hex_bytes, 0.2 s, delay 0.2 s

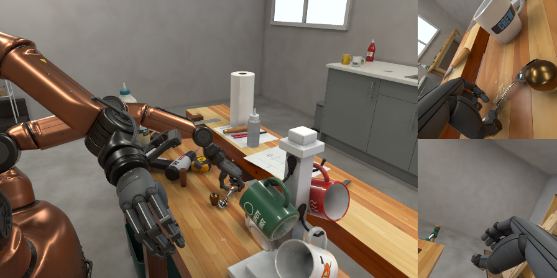R -44 276 326, 56 73 -39, 2 -49 -87, 26, tips 13 20 104, 17 59 105, 3 58 105, -10 59 102. L 72 590 932, 1 100 1, -95 0 31, 9, tips 14 -24 91, 15 -55 92, 6 -36 60, -8 -34 55. Camera 597, 0 39 92, 100 1 0

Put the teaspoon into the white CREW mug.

800800800800800800ADD8008008008008008008008008008008008008077FD80D800800800DE1800800800800800800800800800800800800
